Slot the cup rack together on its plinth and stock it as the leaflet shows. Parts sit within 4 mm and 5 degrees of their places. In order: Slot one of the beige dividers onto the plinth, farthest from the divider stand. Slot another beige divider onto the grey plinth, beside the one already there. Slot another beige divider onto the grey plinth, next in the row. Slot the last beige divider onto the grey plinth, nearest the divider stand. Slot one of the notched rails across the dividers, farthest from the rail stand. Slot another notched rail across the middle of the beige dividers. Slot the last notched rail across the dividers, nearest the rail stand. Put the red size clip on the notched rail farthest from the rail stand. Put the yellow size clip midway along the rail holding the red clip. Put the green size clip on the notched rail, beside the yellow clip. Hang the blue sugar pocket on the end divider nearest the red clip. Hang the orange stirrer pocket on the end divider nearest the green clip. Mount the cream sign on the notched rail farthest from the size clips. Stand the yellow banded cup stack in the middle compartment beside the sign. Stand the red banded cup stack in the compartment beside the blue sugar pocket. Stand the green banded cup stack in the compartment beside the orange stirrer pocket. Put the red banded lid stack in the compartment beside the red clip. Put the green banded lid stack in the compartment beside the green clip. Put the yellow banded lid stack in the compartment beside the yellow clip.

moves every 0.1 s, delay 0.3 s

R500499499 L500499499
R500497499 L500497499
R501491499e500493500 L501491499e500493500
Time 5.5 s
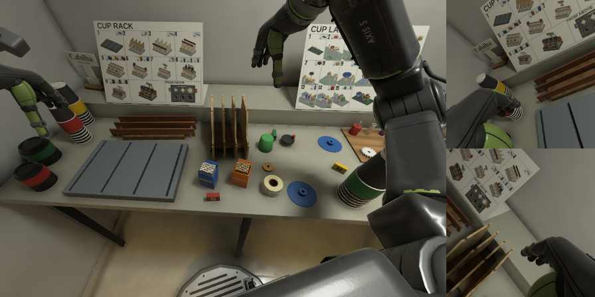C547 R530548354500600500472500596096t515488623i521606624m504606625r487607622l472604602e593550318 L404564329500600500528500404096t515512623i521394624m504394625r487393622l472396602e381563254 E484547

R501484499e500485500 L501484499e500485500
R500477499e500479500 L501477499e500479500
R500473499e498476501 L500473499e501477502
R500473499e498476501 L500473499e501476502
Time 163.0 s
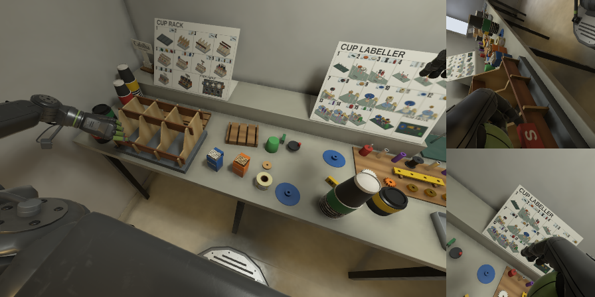C552 R599544315500600500534500594096t515488623i521606624m504606625r487607622l472604602e629547250 L404628358517587546406500534023t514479625i515429625m506455563r490457556l478459551e381554281 E520552

Lm500501506r500502506l501503503
Lt501502500r500501504l500502505
Lm500500506r500503504
Li501500500m500500505r500501505l500500502
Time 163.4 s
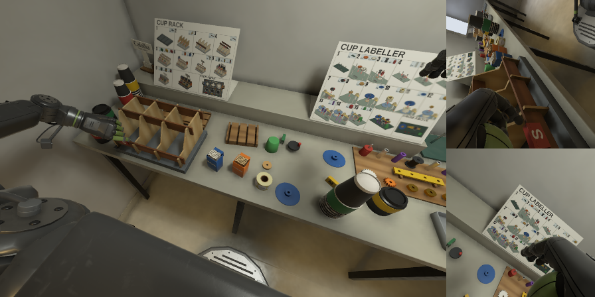C552 R599544315500600500534500594096t515488623i521606624m504606625r487607622l472604602e629547250 L404628358517587546406500534030t514484625i514423625m506455564r490458557l478459551e381554281 E520552

Lm500501505l501500502
hold
Lr500500502l500500502
Ll500500502
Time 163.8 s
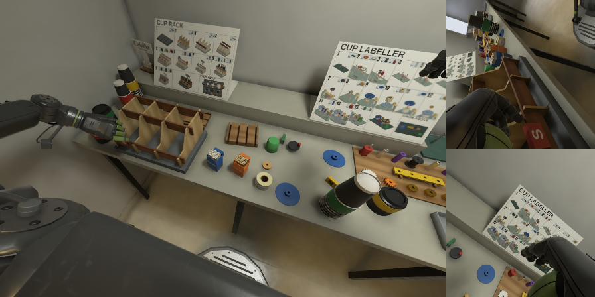C552 R599544315500600500534500594096t515488623i521606624m504606625r487607622l472604602e629547250 L404628358517587546406500534032t515485625i515421625m506456572r490460563l478461556e381554281 E520552

L500497498t500504500i500496500r500500501
L500494499l500500502
L501487499t500503500
L501480499
L501473499
L503468498
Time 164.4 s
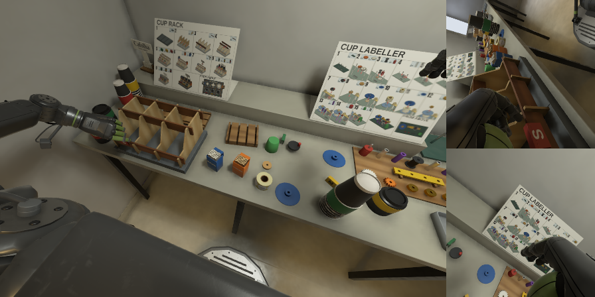C552 R599544315500600500534500594096t515488623i521606624m504606625r487607622l472604602e629547250 L404627358517587546406501534035t515488625i515418625m506457574r490460566l479461559e381553280 E520552

L510468496499501500500
L520472494499502501500
L531479493498502501500
L540487491497502501500
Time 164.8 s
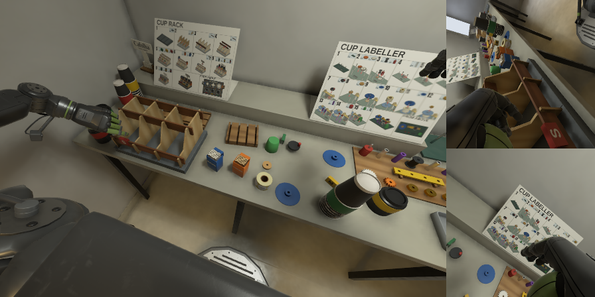C552 R599544315500600500534500594096t515488623i521606624m504606625r487607622l472604602e629547250 L404617358517587546406500534037t515489625i515417625m506457574r490460566l478461560e380550277 E520552

L545493490497503501500
L547495489497503501500
L548495489497503501500
L549496489497503501500
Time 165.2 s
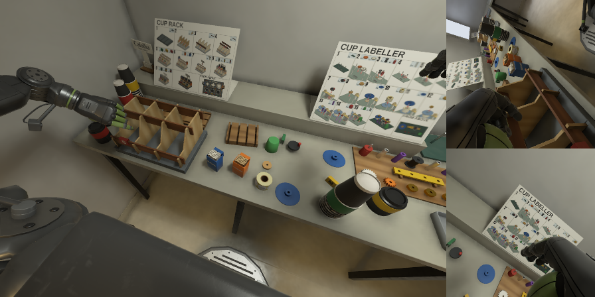C552 R599544316500600500534500594096t515488623i521606624m504606625r487607622l472604602e629547250 L414609356517588544407500536037t515489625i515417625m506457574r490460566l478461560e379548275 E520552

L549495490497503501500
L549495491497502501500
L548495490497503502500
L548496489497503502500
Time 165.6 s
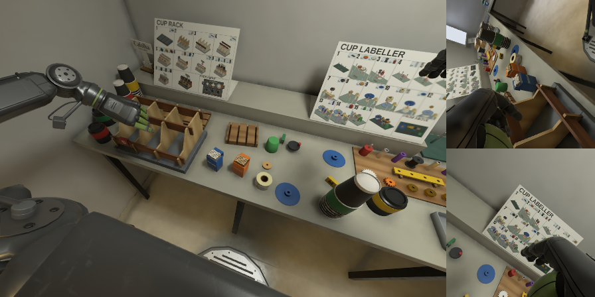C552 R599544316500600500534500594096t515488623i521606624m504606625r487607622l472604602e629547250 L436607351517591538409500541037t515489625i515417625m506457574r490460566l478461560e380550278 E520552

L547496489497503501500
L546498489497504501500e517516527
L546499490497504501500
L548500492498505502500
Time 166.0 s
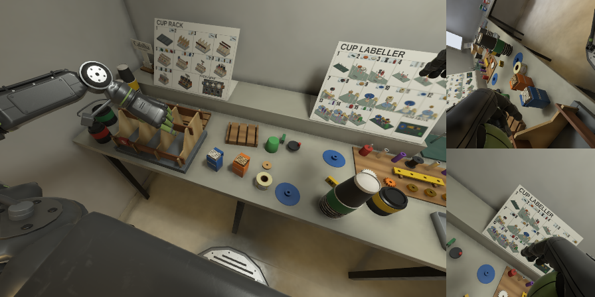C552 R599544315500600500534500594096t515488623i521606624m504606625r487607622l472604602e629547250 L457606347516593533411499545037t515489625i515417625m506457574r490460566l478461560e384557287 E520552

L548501492498505502500
L547501493497506502500e533514533
L547501494497506501500
L548502495498507501500
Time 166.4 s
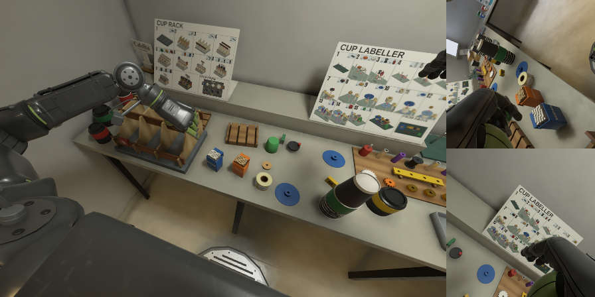C552 R599545315500600500534500594096t515488623i521606624m504606625r487607622l472604602e629547250 L474606344516595529413500549037t515489625i515417625m506457574r490460566l478461560e392565300 E520552

L548503494498508502500
L547505493498508502500
L547505493498508502500
L547505493498508502500
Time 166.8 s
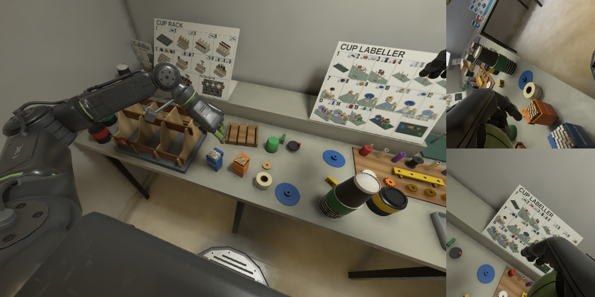C552 R599545315500600500534500594096t515488623i521606624m504606625r487607622l472604602e629547250 L495607342515596523418499557037t515489625i515417625m506457574r490460566l478461560e407571313 E520552

L547505493498509502500e549502517
L546505493498509502500
L546506494498509502500
L547507494498509501500
